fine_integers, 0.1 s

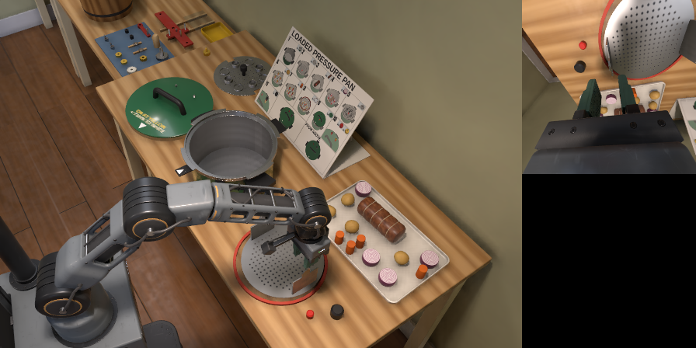R 600 -98 184, 0 0 -100, -21 98 0, 30. Base. Camera 276 -649 1254, 23 59 -77, 93 -36 0
60032,-9763,18378,3280,-31193,41,2995,0,0,0

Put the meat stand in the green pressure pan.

60802,-9413,14670,3338,-31256,68,2995,0,0,0
